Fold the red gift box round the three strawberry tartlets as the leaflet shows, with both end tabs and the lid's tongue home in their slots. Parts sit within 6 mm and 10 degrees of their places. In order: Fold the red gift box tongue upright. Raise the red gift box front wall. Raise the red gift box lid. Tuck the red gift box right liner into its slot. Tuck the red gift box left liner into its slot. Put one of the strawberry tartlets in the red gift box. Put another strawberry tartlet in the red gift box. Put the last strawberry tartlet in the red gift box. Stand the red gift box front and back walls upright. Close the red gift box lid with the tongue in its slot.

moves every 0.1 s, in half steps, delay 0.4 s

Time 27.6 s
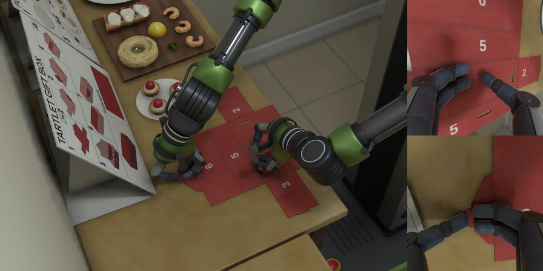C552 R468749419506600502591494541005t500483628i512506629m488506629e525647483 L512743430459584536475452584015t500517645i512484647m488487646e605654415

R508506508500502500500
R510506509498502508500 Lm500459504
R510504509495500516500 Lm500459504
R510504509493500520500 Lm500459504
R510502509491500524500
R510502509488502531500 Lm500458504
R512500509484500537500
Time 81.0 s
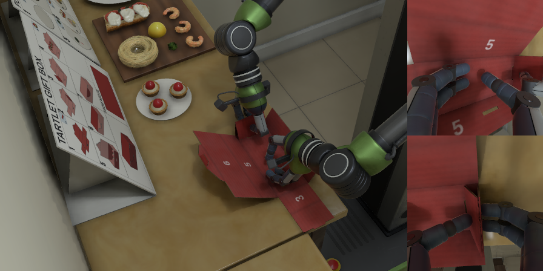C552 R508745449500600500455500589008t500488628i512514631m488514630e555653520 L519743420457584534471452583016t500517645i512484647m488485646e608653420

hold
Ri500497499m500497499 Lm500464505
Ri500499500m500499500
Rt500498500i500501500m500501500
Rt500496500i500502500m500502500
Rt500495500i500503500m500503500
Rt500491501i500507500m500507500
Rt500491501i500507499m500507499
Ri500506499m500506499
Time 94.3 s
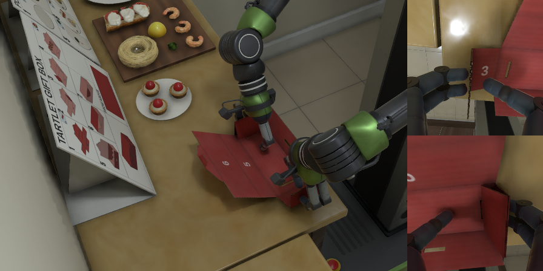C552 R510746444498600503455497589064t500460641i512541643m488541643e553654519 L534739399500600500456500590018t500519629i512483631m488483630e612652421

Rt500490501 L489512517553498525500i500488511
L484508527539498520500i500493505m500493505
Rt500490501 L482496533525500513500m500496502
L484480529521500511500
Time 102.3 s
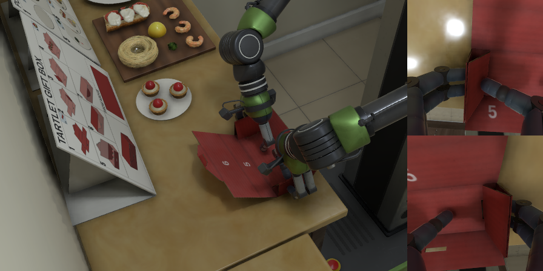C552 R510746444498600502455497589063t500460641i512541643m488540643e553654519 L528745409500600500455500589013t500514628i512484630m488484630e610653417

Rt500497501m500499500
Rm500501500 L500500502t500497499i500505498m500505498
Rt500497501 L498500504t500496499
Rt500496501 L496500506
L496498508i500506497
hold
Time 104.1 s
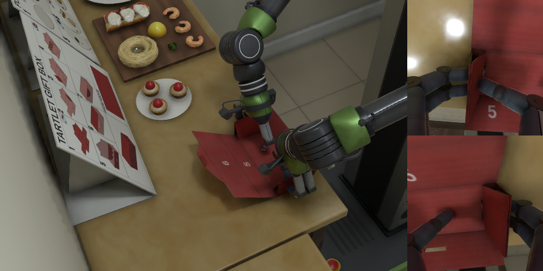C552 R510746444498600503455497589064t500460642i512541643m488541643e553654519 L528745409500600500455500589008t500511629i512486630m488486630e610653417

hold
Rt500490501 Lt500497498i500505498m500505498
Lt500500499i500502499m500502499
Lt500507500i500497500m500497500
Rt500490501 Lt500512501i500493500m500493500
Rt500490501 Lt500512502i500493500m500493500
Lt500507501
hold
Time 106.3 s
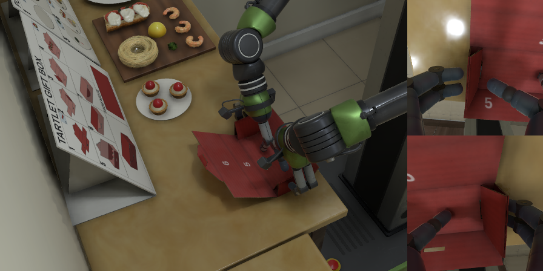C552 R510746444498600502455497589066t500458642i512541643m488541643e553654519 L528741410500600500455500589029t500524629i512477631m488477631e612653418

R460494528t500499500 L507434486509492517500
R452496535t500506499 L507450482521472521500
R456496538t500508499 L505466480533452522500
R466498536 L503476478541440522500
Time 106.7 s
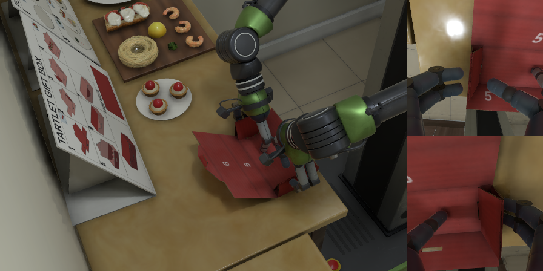C552 R509745445500600501454499589073t500451643i512541643m488541643e553654519 L528735409498600501455498589029t500524629i512477631m488477631e614652419

R476498535 L503478476545438521500
R482498533 L503480474549440517500
R486498533 L503480474551440513500
R486500533 L503484474554442505500
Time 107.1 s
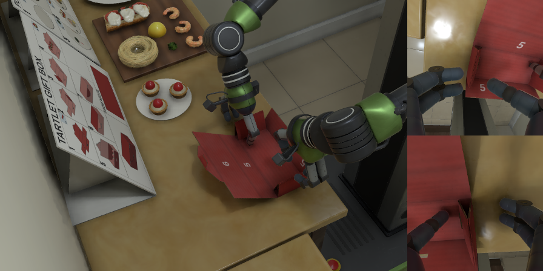C552 R501745450500600501454499589068t500456642i512541643m488541643e553654517 L529727406485598512441482579029t500524629i512477631m488477631e619650425

R488494527 L507490478554444495500
R495480516 L509500482553446483500
R502466506 L511508489552448473500
R506456498 L513514491550448465500
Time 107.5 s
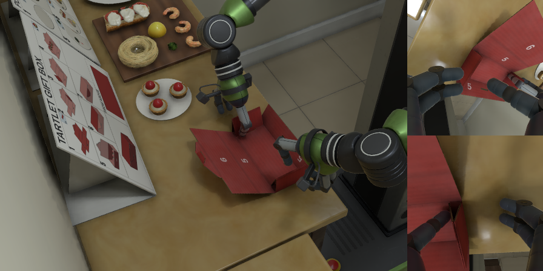C552 R498744456500600501454499589067t500457642i512541643m488541643e554654517 L529723402469590531422457545029t500524629i512477631m488477631e617649433

R504446500498484506500 L514516493548450461500
R498428506493450520500 L514516493547452457500
R487422513490416531500 L514518493547452455500
R479434517492394536500 L514518493545454454500
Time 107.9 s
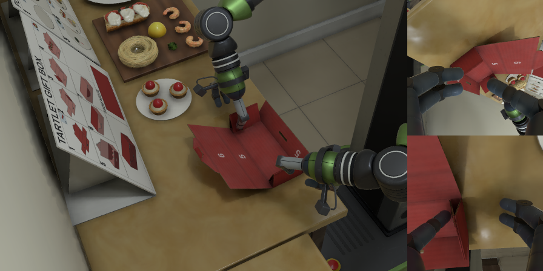C552 R497741458500600501454499589067t500457642i512541643m488541643e556653518 L530723400464581547410458504029t500524629i512477631m488477631e613650436

R473452516496384534500 L512514495538460460500
R471468518502382532500 L506508496524474473500
R469476518508382533500
R467478518512384535500
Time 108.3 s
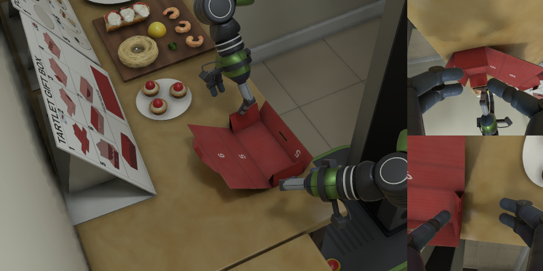C552 R496730459488599495430495571067t500457642i512541643m488541643e560653520 L532726399468574560406485469029t500524629i512477631m488477631e611650435

R465482518518384535500 L502500500
R461486522526386532500
R455490523535386526500
R448494525541386522500
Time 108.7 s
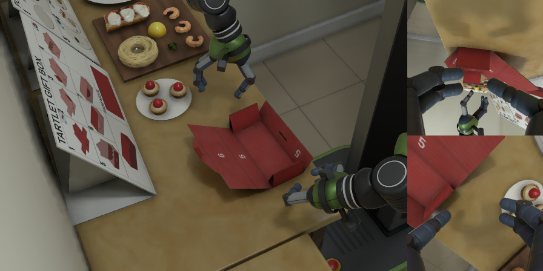C552 R490724462476596483403478512067t500457642i512541643m488541643e559653519 L533727398470569565411504455029t500524630i512477631m488477631e610651434

R447496523543386518500
R446498525543386516500
R446496525543386516500
R446496525543386514500
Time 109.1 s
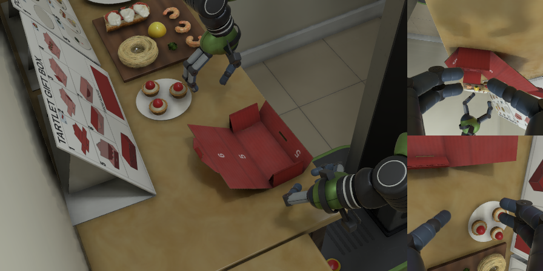C552 R483721465472594479423465447067t500457642i512541643m488541643e556653518 L533727398470570565411504455029t500524629i512477631m488477631e610651434

R446496525541384512500
R451498523540384508500
R455500519536382502500
R459502516534382496500
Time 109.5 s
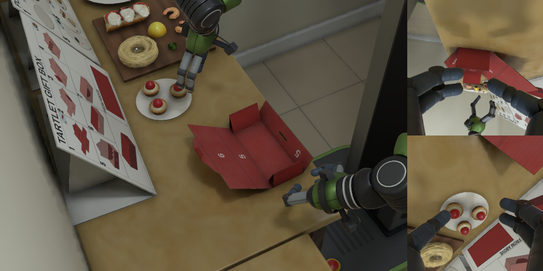C552 R474721470475596484477478405067t500457642i512541643m488541643e551654515 L533727398470570565411504455029t500524629i512477631m488477631e610651434

R461502514531382492500
R461502514527380488500
R463500512523380485500
R461500512519380485500
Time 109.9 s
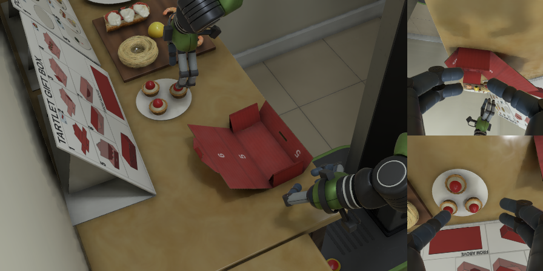C552 R466721473481598490543499410067t500457642i512541643m488541643e551654515 L533727398470570565411504455029t500524630i512477631m488477631e610651434

R467500510515398487500
R477498509508434492500
R490498505
hold
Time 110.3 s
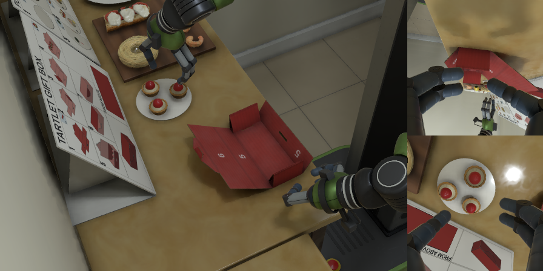C552 R460721475495600497591504458067t500457642i512541643m488541643e551654515 L533727398470570565411504455029t500524630i512477631m488477631e610651434

hold
hold
hold
hold
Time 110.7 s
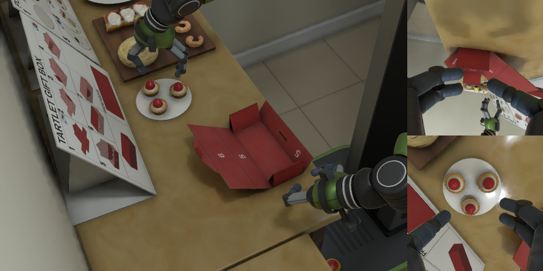C552 R456721477500600502600500494067t500457642i512541643m488541643e550654513 L533727398470570565411504455029t500524630i512477631m488477631e610651434

L502498502
R504498502 L504498502
hold
hold
R504500502
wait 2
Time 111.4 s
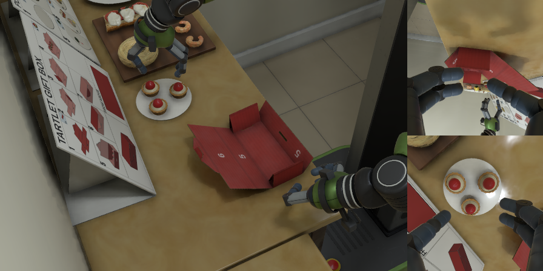C552 R456721477500600501600500494067t500457642i512541643m488541643e550654513 L533727398470570565411504455029t500524629i512477631m488477631e610650434

hold
Rt500496502i500504502m500504502
Rt500487505i500514505m500514505
Rt500478505i500525505m500525505
Rt500475502i500525502m500525502
Rt500483500i500515500m500515500
Rt500488499i500509499m500510499
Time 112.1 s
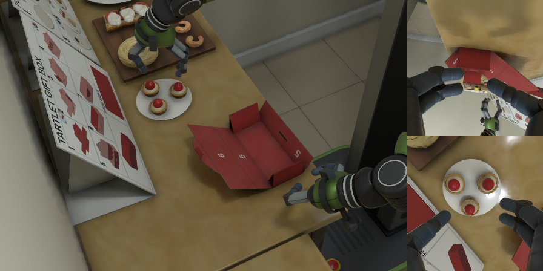C552 R456721477500600501600500494068t500457642i512542643m488542643e551654514 L534727398470570565411504455029t500524629i512477631m488477631e610650434

Ri500505499
Rt500497499
Li500499500m500499500
Lt500509505i500491505m500491505
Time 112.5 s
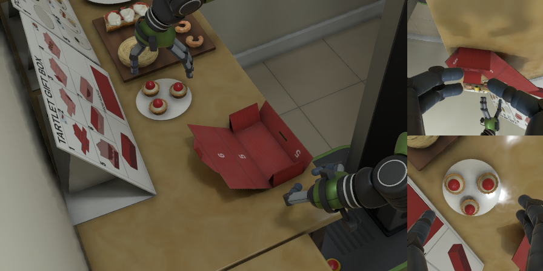C552 R456721477500600501600500494121t500430646i512569647m488569648e551654514 L534727398470570565411504455029t500524629i512477631m488477631e610650434

Lt500533512i500467512m500467512
Lt500560507i500439507m500439507
Lt500566494i500436495m500436495
Lt500547487i500450485m500450485
hold
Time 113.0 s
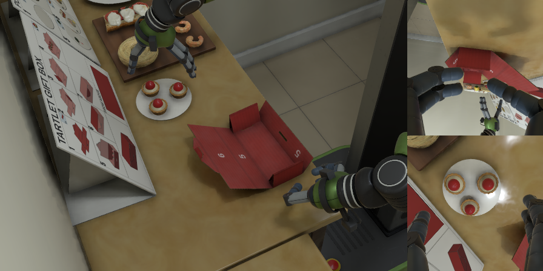C552 R456721477500600501600500494126t500425645i512574647m488574647e551654514 L534727398470570565411504455032t500525630i512476632m488476632e610650434

Lt500510493
hold
R500502498t500504500i500497500m500496500
R495524486500498500500t500512500i500488500m500488500
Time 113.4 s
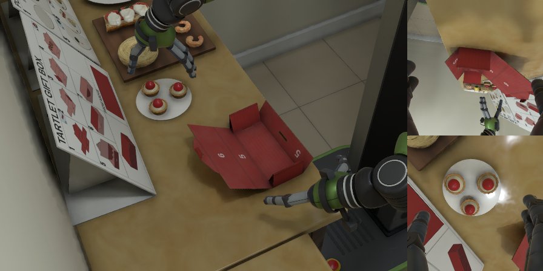C552 R456721477500600501600500494126t500425645i512574647m488574647e551654514 L534727398470570565411504455126t500593634i512409636m488409635e610650434

R486550471t500512500i500488500
R478572459t500511500i500489500m500490499
R477578455498498500500t500511500i500489500m500490500
R482574465t500512500i500489500m500489500
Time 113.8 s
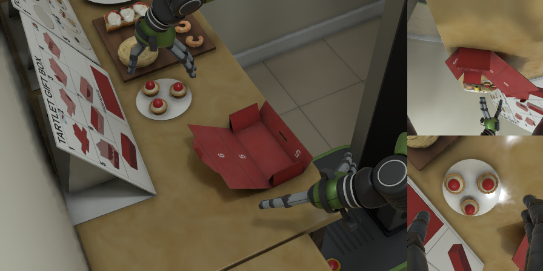C552 R456722477500600501600500494126t500426645i512573647m488573647e551654514 L534727398470570565411504455126t500603627i512398629m488399629e610650434

R491566481t500511500i500489500m500489500
R498552494t500511500i500489500m500489500
R504536500t500501500i500497500m500496500
R504520500t500507500i500495500m500495500
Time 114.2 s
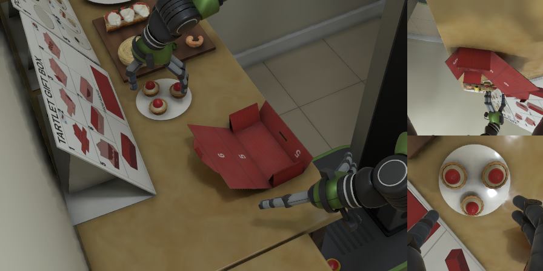C552 R453732471500600502600500495101t500440646i512558647m488559647e544654510 L534727398470570565411504455126t500603627i512398629m488399629e610650434

Rt500502500i500498500m500498500
Rt500504500i500496500m500496500
Rt500505500i500496500m500496500
Rt500517498i500487499m500487499
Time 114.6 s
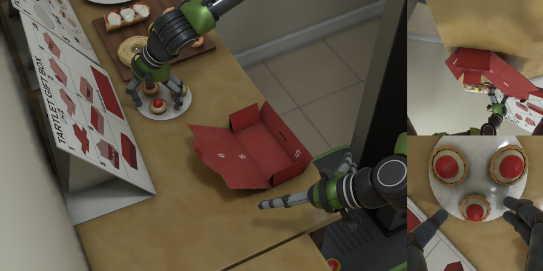C552 R452742469500600501600500496077t500452646i512546647m488547647e539654507 L534727398470570565411504455126t500603627i512398629m488399629e610650434

Rt500503500i500498500m500498500
Rt500501500i500499500m500499500
Rt500504500i500495500m500495500
Rt500505500i500495500m500495500
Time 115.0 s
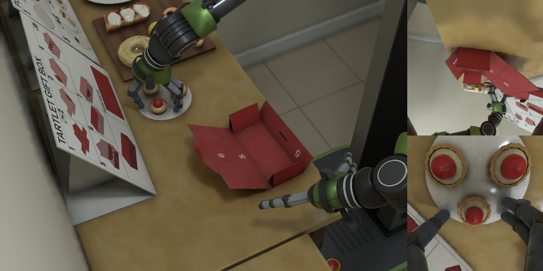C552 R452743469500600501600500496070t500456646i512543647m488544647e539654507 L534727398470570565411504455126t500603627i512398629m488399629e610650434

R500500502t500505500i500495500m500495500
Rt500505500i500495500m500495500
Rt500505500i500495500m500495500
Rt500505500i500495500m500495500
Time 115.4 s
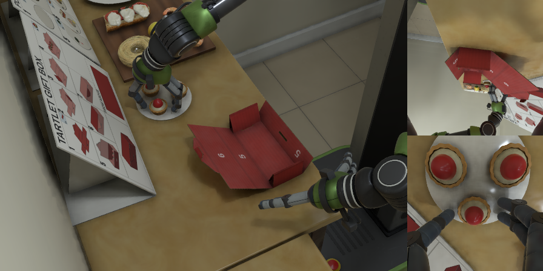C552 R452743469500600501600500496058t500463645i512538647m488539647e539654507 L534727398470570565411504455126t500603627i512398629m488399629e610650434

R502498500t500505500i500495500m500495500
Rt500501500i500499500m500499500
Rt500504499i500497499m500497499
Rt500506499i500496499m500496499
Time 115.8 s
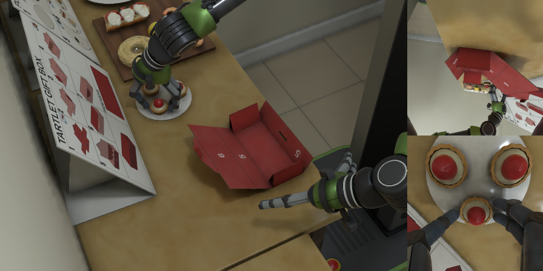C552 R452743469500600501600500496045t500470645i512531647m488532647e539654507 L534727398470570565411504455126t500603627i512398629m488399629e610650434

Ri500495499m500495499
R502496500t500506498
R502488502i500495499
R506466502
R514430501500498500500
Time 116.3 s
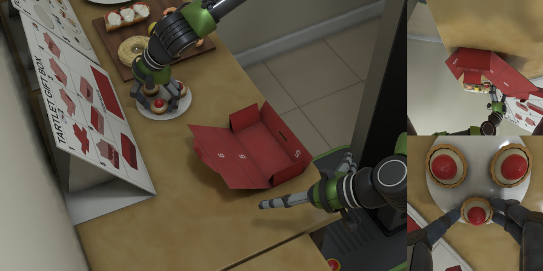C552 R452743469500600501600500496041t500472646i512530647m488530647e539654507 L534727398470570565411504455126t500603627i512398629m488399629e610650434

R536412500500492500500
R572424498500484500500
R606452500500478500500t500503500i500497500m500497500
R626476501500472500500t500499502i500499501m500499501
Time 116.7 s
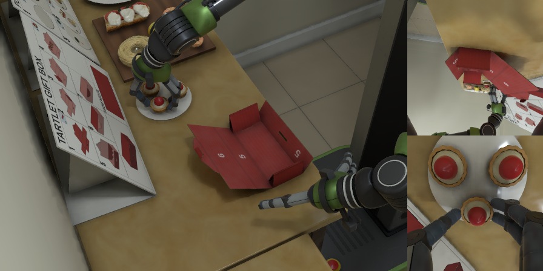C552 R452740469500600501600500496041t500472645i512530647m488530647e540654508 L534727398470570565411504455126t500603627i512398629m488399629e610650434

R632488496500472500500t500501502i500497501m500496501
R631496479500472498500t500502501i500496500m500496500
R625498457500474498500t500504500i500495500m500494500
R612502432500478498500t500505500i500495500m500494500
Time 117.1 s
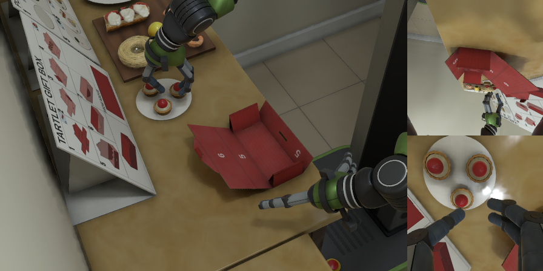C552 R464728469500600501600500505030t500478644i512524646m488525646e550654514 L534727398470570565411504455126t500603627i512398629m488399629e610650434

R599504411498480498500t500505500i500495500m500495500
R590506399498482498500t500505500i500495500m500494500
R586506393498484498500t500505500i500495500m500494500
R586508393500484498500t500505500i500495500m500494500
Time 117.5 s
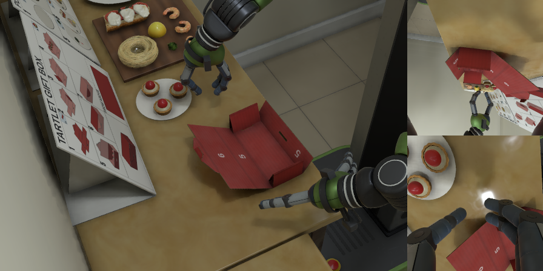C552 R486727465499600501598500521024t500480645i512521646m488521647e562652526 L534727398470570565411504455126t500603627i512398629m488399629e610650434

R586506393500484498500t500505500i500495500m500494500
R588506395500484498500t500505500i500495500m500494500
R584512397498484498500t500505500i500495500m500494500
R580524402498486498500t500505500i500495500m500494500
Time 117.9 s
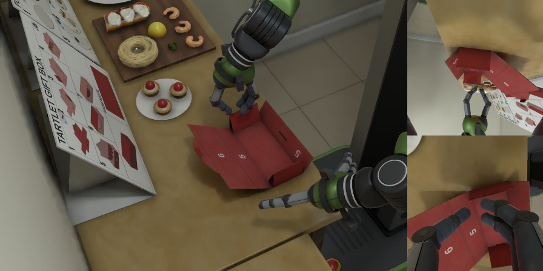C552 R501728448499600501595500531012t500486645i512515647m488514647e556652529 L534727398470570565411504455126t500603627i512398629m488399629e610650434

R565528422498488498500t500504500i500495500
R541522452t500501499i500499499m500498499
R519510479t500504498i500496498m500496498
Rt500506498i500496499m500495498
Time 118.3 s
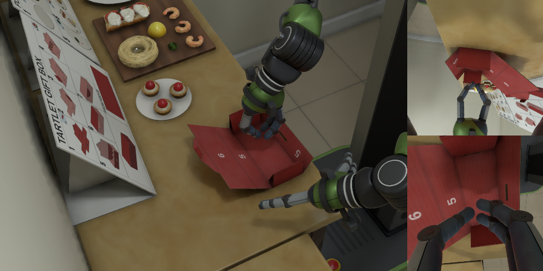C552 R515730431499600501592500540000t500491645i512509647m488507647e548654521 L534727398470570565411504455126t500603627i512398629m488399629e610650434

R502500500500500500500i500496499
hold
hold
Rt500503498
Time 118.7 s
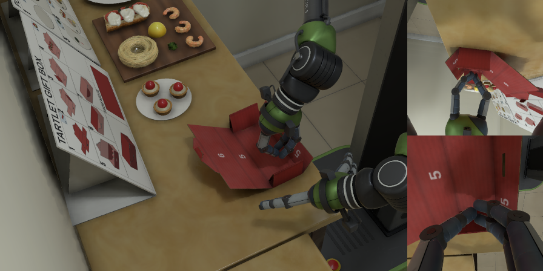C552 R522733423500600501590500543000t500494645i512506646m488504646e546654513 L534727398470570565411504455126t500603627i512398629m488399629e610650434

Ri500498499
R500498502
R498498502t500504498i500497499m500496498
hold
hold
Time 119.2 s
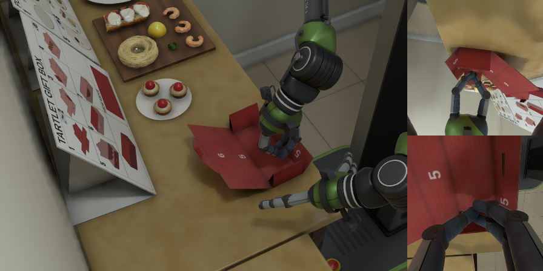C552 R522733423500600501590500543000t500496645i512505646m488504647e546654512 L534727398470570565411504455126t500603627i512398629m488399629e610650434

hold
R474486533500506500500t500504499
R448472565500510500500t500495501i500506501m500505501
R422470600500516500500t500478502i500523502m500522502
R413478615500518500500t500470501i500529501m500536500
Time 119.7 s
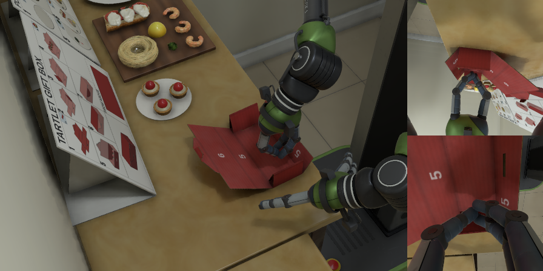C552 R521733423500600501590500543000t500496644i512505646m488504646e546654512 L534727398470570565411504455126t500603627i512398629m488399629e610650434

R409486619500520502500t500468500i500531500m500531500
R409488619500520502500t500478499i500521499m500522499
R409488615500520502500m500510499
R406488611500520502500
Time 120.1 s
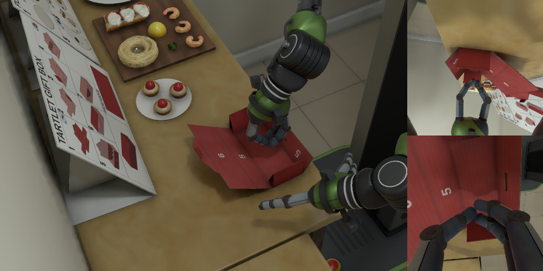C552 R514730431500600501592499539003t500490646i512510647m488509647e548654519 L534727398470569565411504455126t500603627i512398629m488399629e610650434

R396492598500522502500
R383496581502524502500
R368500559502528502500
R358502538502530502500
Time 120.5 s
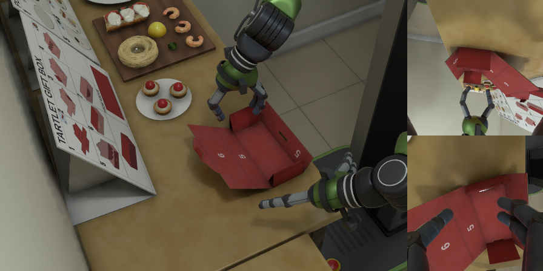C552 R499728450501600500596499528065t500458646i512540647m488540647e556652529 L534727398470570565411504455126t500603627i512398629m488399629e610650434

R350504524502532502500
R357504514502532502500
R397504508502522502500
R446500505
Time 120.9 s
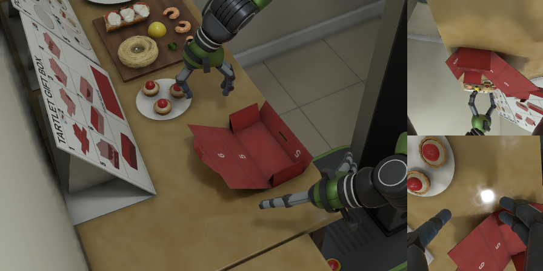C552 R480727465501600500599499515068t500457645i512542647m488542647e560652524 L534727398470570565411504455126t500603627i512398629m488399629e610650434

hold
hold
hold
hold
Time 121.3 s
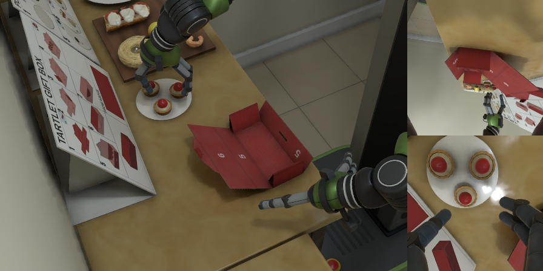C552 R457728468501600500600499498068t500457645i512542647m488542647e547654512 L534727398470570565411504455126t500603627i512398629m488399629e610650434

R500534500500502500500
R500564502
R500576504
R500566504
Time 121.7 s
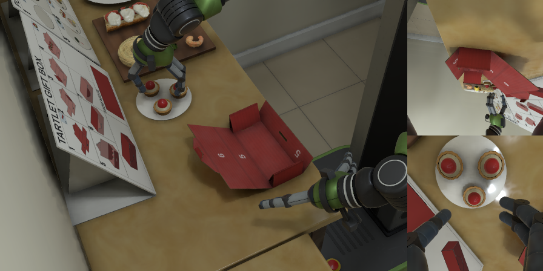C552 R455728468500600501600500496068t500457645i512542647m488542647e545654511 L534727398470570565411504455126t500603627i512398629m488399629e610650434

R502550502498500502500
R502536502
R502522502
hold
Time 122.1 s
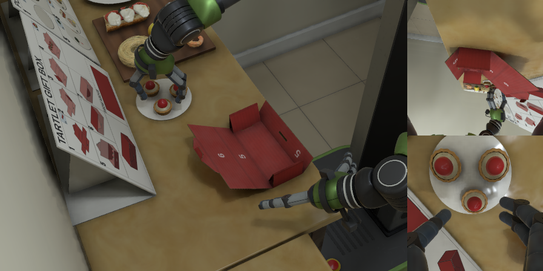C552 R455736468500600501600500496068t500457645i512542647m488542647e543654509 L534727398470570565411504455126t500603627i512398629m488399629e610650434

hold
hold
hold
hold
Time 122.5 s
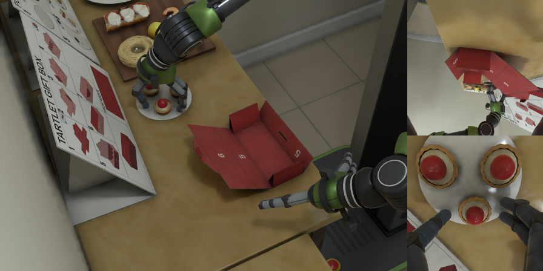C552 R455743469500600500600500496068t500457645i512542647m488542647e541654508 L534727398470570565411504455126t500603627i512398629m488399629e610650434

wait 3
Rt500505500i500495500m500495500
hold
Rt500505500i500495500m500495500
Rt500505500i500495500m500495500
Rt500505500i500495500m500495500
R502498502t500505500i500495500m500495500
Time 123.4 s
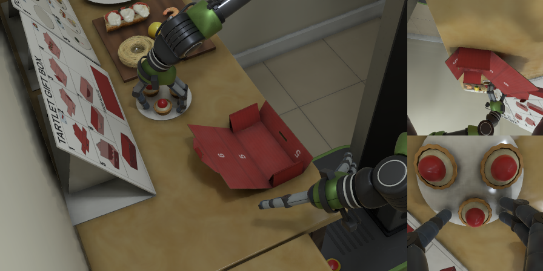C552 R455744469500600500600500496064t500459646i512540647m488540647e541654508 L534727398470570565411504455126t500603627i512398629m488399629e610650434

Rt500505500i500495500m500495500
Rt500505500i500495500m500495500
Rt500505500i500495500m500495500
Rt500505500i500494500m500495500
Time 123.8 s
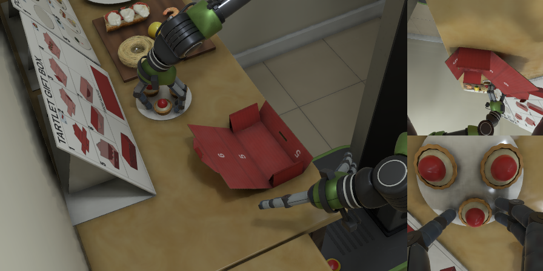C552 R455744469500600500600500496053t500465646i512535647m488534647e541654508 L534727398470570565411504455126t500603627i512398629m488399629e610650434

Rt500505500i500494500m500494500
Rt500500499i500494500m500499500
R502496500t500504499i500498499m500497499
R502490500t500507498i500497498m500496498
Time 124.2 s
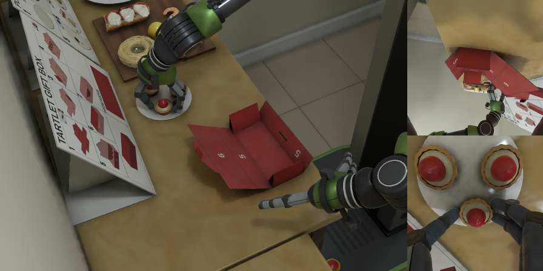C552 R455743469500600500600500496042t500470646i512529647m488529647e541654508 L534727398470570565411504455126t500603627i512398629m488399629e610650434

R502478500
R502464500i500496499m500496499
R502456500m500495499
R502450500
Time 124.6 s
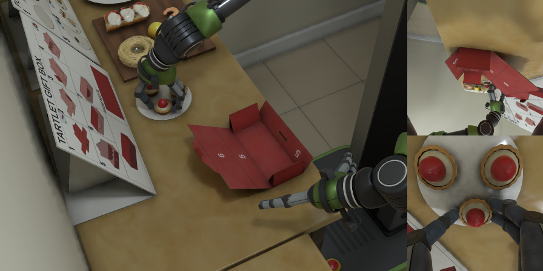C552 R455743469500600500600500496040t500470645i512527647m488528647e541654508 L534727398470570565411504455126t500603627i512398629m488399629e610650434

R502458500
hold
hold
hold
